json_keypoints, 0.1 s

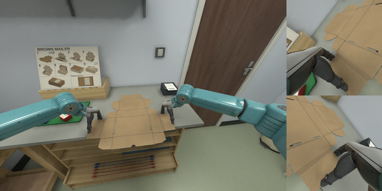R 568 -214 904, -16 -5 -99, 95 26 -17, 94, tips 15 -8 124, 21 101 126, 5 101 126. L 568 219 903, -15 4 -99, -96 25 16, 95, tips 15 8 124, 21 -102 125, 4 -101 126. Base. Head -7 34. Camera 168 -11 1350, 82 -11 -56, -13 -99 0
{"right": {"points": [586.7, -208.0, 1022.3, 513.0, -228.3, 913.5, 622.0, -199.1, 894.4], "thumb": [15.2, -8.4, 124.0], "index": [21.0, 101.2, 125.7], "middle": [4.7, 100.8, 125.7]}, "left": {"points": [586.7, 214.0, 1021.9, 513.3, 233.5, 912.6, 623.0, 205.0, 894.2], "thumb": [15.3, 8.1, 124.3], "index": [21.1, -102.4, 125.4], "middle": [4.2, -101.0, 125.5]}, "base": [0.0, 0.0, 0.000], "head": [-0.128, 0.595]}

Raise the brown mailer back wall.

{"right": {"points": [587.4, -208.2, 1021.3, 514.3, -228.3, 912.7, 620.8, -199.4, 893.4], "thumb": [15.2, -8.4, 124.2], "index": [21.1, 100.8, 125.9], "middle": [4.4, 100.7, 125.9]}, "left": {"points": [586.9, 213.9, 1019.9, 513.2, 233.6, 911.4, 621.1, 205.3, 892.0], "thumb": [15.3, 7.5, 124.2], "index": [21.1, -99.9, 126.2], "middle": [3.9, -100.6, 125.9]}, "base": [0.1, -0.1, 0.000]}
